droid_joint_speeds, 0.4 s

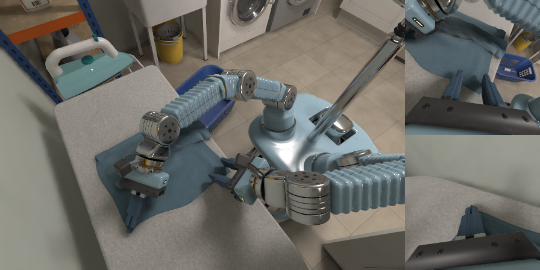R joints -15 47 8 38 1 46 151, 775 -11 899, 68 54 -49, 61 -79 -1, 2. L joints -14 15 9 82 20 58 122, 537 2 906, 27 -73 -63, -94 -34 0, 42. Torso joints 255. Camera 679 154 1424, -26 -44 -86, -84 54 -2

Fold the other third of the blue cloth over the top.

[0.00, 0.00, 0.00, 0.00, 0.00, 0.00, 0.00, 1.00, 0.07, 0.10, 0.04, -0.09, 0.07, 0.14, -0.20, 0.54, 0.000]
